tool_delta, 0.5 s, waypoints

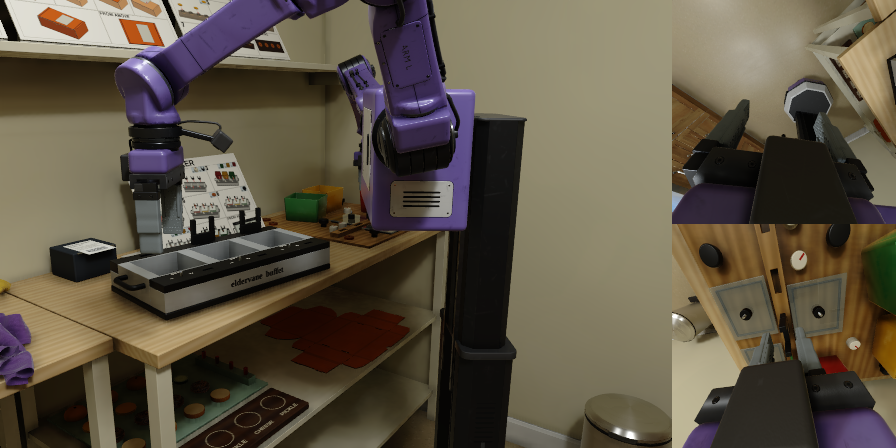R 114 329 1892, 0 100 -2, -82 1 57, 34. L -244 202 756, 0 100 0, -2 0 100, 94. Base. Camera 472, 0 24 97, 100 -1 0

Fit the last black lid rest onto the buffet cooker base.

R468497526499499500500 L500500500500500500500 B500500500
